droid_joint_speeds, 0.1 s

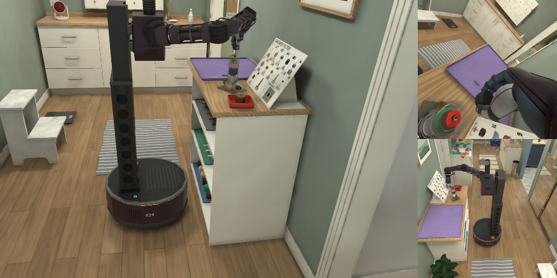R joints 99 35 -84 83 122 -76 -48, 505 -50 1086, 1 0 -100, -11 99 0, 24, tips 13 22 104, 20 57 105, 4 59 105, -9 36 47, -18 35 43. Torso joints 657. Base. Camera -34 -1785 1463, 21 86 -46, 98 -21 5

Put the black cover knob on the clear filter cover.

[0.69, 0.12, -1.13, -0.08, 0.99, -0.06, -1.17, 0.89, 0.001, -0.041, 0.020, -0.001, 0.021, 0.011, 0.003, 0.030, 0.011, 0.000, 0.000, 0.000, 0.000, 0.000, 0.000, -0.019, 0.000, 0.000, 0.00]
